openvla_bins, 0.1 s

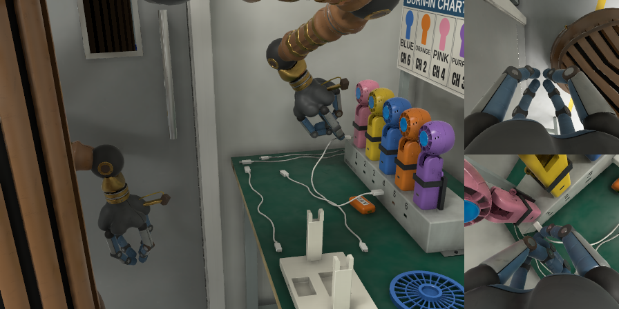R 298 -58 1347, 60 71 37, -79 60 13, 0, tips 0 35 115, 8 1 176, 0 -6 140, -9 1 176. L -249 263 1269, 16 87 46, 82 14 -56, 16, tips 0 18 179, 18 0 178, 0 -18 179, -17 0 178. Base. Camera 1386, -4 -92 -38

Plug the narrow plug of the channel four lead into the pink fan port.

128 128 128 128 128 128 0 128 128 128 128 128 128 128 128 128 128 128 128 128 128 128 128 128 128 21 128 128 128 128 128 128 128 128 128 128 128 128 128 128 128
